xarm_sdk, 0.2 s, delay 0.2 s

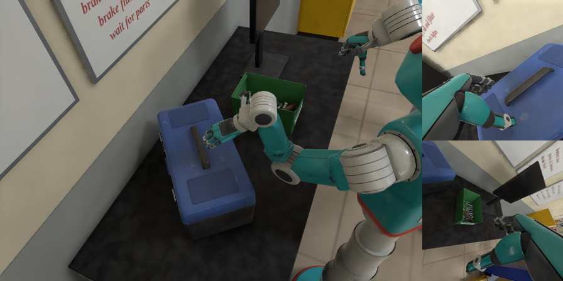R 252 41 1432, 0 0 -100, 100 0 0, 63, tips 10 -8 81, 14 69 82, 3 70 83, -8 70 80, -19 69 68. L 289 366 1289, 36 7 -93, -8 -99 -10, 55, tips 10 2 82, 13 -63 83, 3 -63 83, -8 -63 81, -18 -63 70. Camera -214 512 1902, 62 -15 -77, -34 -93 -9
right.set_servo_cartesian([251.5, 41.3, 1431.8, -179.9, 0.1, 90.0])
right.set_gripper_position(850)
right.move_thumb(9.8, -7.6, 81.3)
right.move_index(13.9, 69.4, 82.1)
right.move_middle(2.6, 69.7, 82.7)
right.move_ring(-8.3, 70.1, 80.3)
right.move_little(-18.6, 68.6, 67.6)
left.set_servo_cartesian([288.7, 366.0, 1288.9, -173.7, -20.6, -6.8])
left.set_gripper_position(737)
left.move_thumb(10.1, 1.8, 82.0)
left.move_index(13.5, -62.9, 82.9)
left.move_middle(2.7, -63.3, 82.6)
left.move_ring(-8.0, -63.2, 80.6)
left.move_little(-17.8, -63.4, 70.3)

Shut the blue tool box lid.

finish()
